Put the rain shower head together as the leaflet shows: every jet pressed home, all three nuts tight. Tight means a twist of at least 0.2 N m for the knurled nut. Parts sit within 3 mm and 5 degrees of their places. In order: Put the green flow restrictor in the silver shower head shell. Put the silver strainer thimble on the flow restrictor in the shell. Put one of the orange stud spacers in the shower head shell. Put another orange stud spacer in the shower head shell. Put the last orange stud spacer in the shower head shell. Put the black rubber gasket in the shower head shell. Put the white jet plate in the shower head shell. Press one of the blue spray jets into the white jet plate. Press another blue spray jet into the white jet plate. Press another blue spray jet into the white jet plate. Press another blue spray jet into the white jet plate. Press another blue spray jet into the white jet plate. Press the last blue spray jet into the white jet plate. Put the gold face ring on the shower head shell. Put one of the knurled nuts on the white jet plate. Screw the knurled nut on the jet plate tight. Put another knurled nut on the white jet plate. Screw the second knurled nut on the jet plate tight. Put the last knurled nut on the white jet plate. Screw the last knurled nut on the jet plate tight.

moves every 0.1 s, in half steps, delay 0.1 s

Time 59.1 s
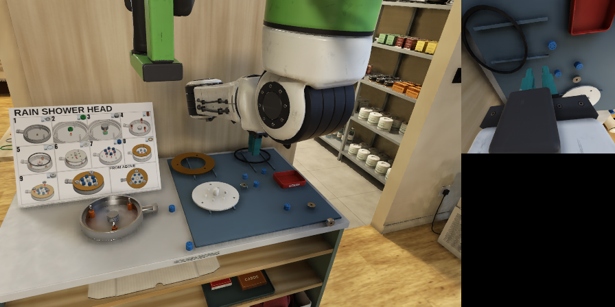C528 R535633510500600499541499409019e494559440

R539532535
R519528518
R507514508
R501502502502498499500
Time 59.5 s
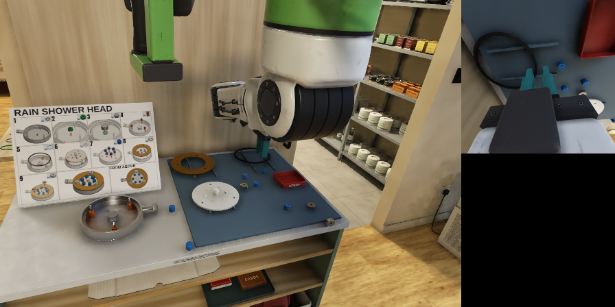C528 R540638515500600499541499409019e504560443

hold
hold
R501516510493500498500
R503536516486500496500
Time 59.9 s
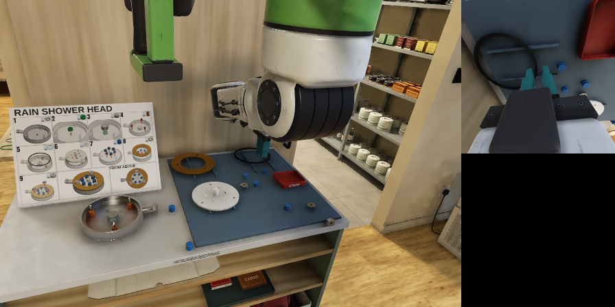C528 R540639516501600498542498409019e507561444

R505544509489502496500
R503540500
R500524497
R502508499
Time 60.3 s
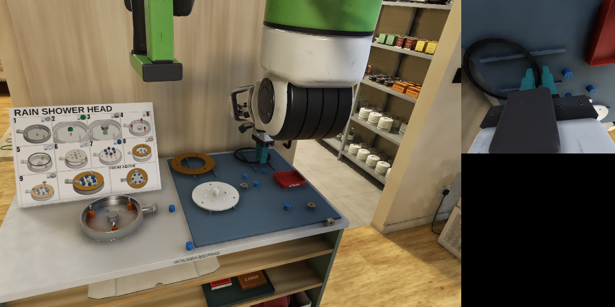C528 R541647516503600492541492409019e518563445

hold
hold
R500500500500498500481
hold
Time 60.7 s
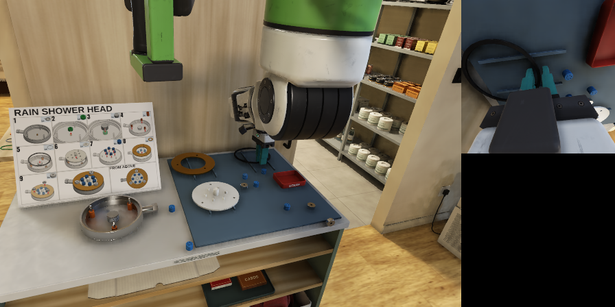C528 R541647517502600493542493410019e518563445

R500498500500500500500
R500498500
hold
hold
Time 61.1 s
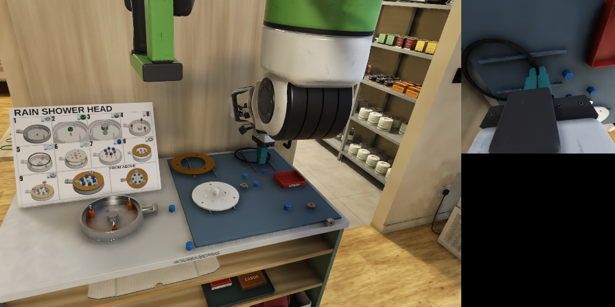C528 R541647517502600493542493410007e519563445

R500494500
R499468498
R493442492
R479438473500498500500e409476487
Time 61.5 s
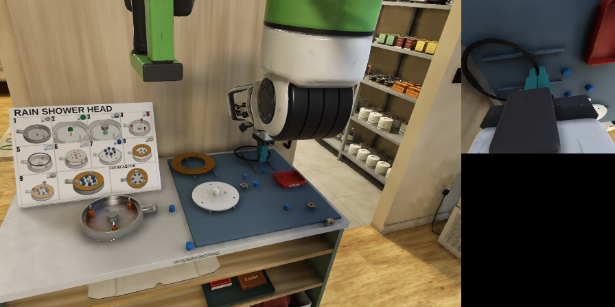C528 R541643516502600493542493410006e516562445

R464448449e388488472
R448462428500494500500e377500456
R441476417500490500500e379506444
R434490409500488500500e387510434
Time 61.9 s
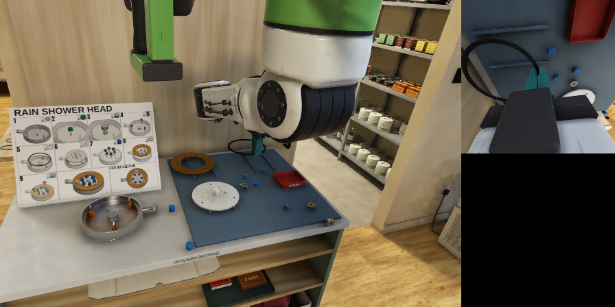C528 R531632503502600495546495411006e487560436

R433498407500488500500e397512428
R431500409500486500500e406512423
R431500409500486500500e415510420
R428500411500486500500e421506415
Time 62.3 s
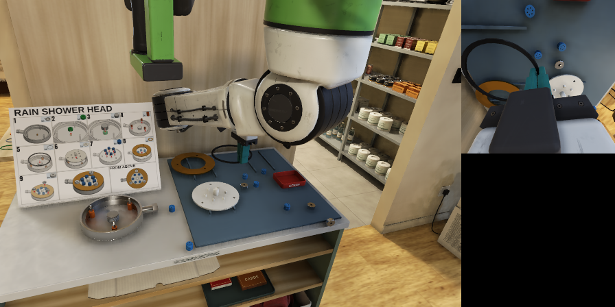C528 R516632483502600496554496416006e467562419

R427500413500486500500
R425500414498488501500
R424502415498488501500
R422502417500486500500e447498400
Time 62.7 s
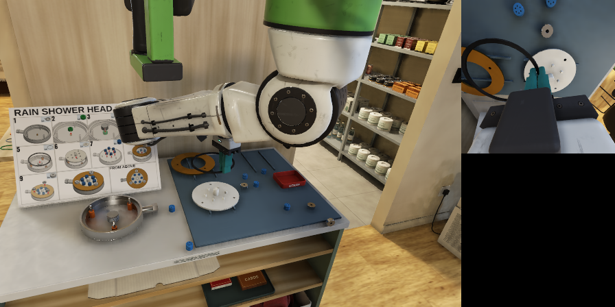C528 R500632465502600497562497422006e453563399

R421500418500486500500
R419498419501486502500
R419500422501488502500
R417500423501488502500e473488396
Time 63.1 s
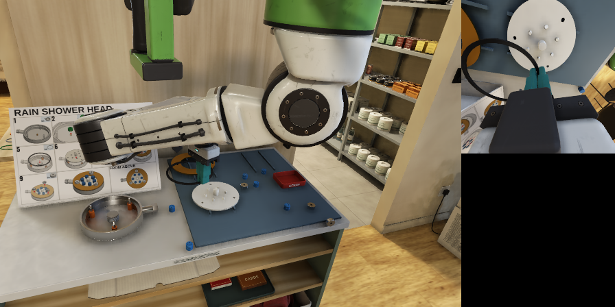C528 R483632448502600499570498428006e444563376

R416500425500486503500e479482399
R416498425500486503500e486484398
R413498427500488500500e493484397
R411500429500488500500e499484405
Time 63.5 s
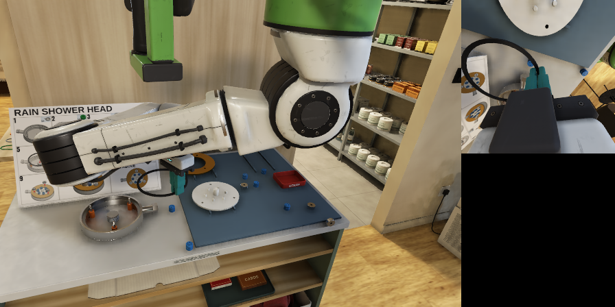C528 R465632432501600500576499435006e441559354

R411502429501486502500e505484408
R414504432501488502500
R418506436501492502500
R431514446
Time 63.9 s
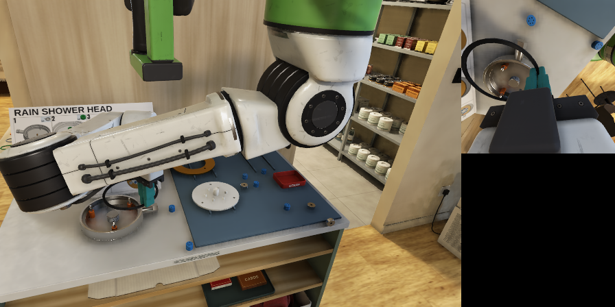C528 R447633417500600500581500442006e443557336

R450522461498498501500
R473518478
R489508491
hold
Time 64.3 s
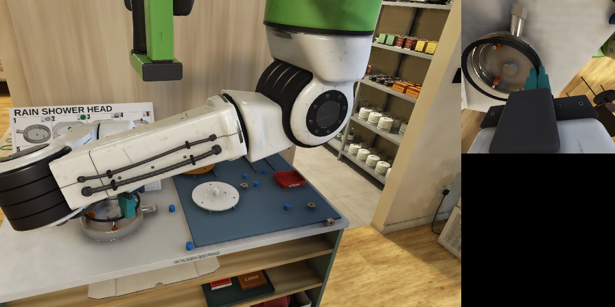C528 R440636412500600500582500442006e444557332

hold
R501500502
R498508501499500498500
R497516500498500494500
R499520498496500493500
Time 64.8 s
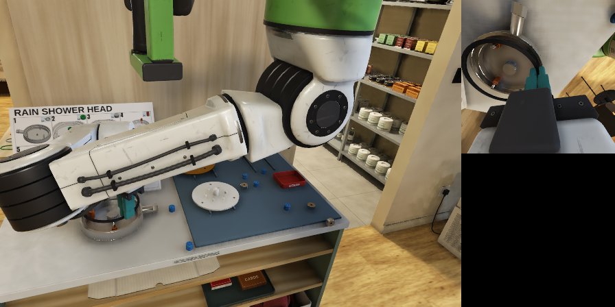C528 R440637412500600499582499442006e444558332

R499520498496500495500
R500518500
R500514500
R500510500
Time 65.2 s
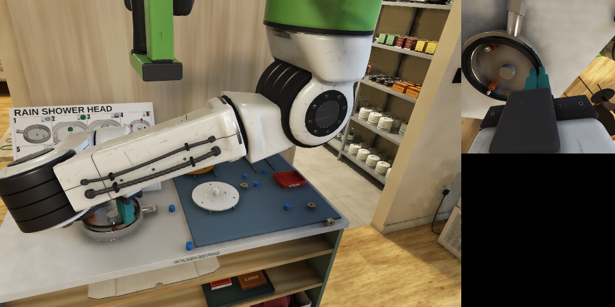C528 R440642412504600497582495443006e445561334

R500506500
R500504500
hold
hold
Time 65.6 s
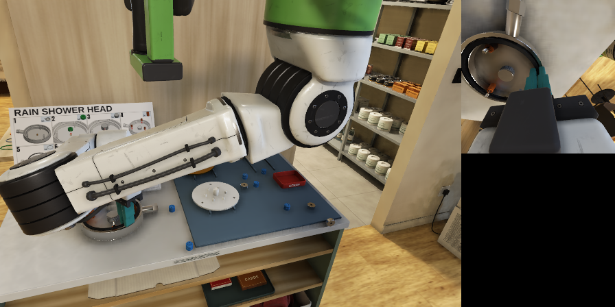C528 R439643412504600497582495443006e445561334

hold
R500498500499500498514
R500498500499500498510
hold
hold
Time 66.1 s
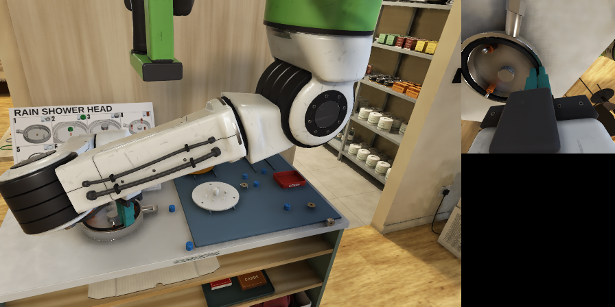C528 R439643412505600496582494443006e445561335

hold
hold
hold
hold
R503470500500500500518e493478495
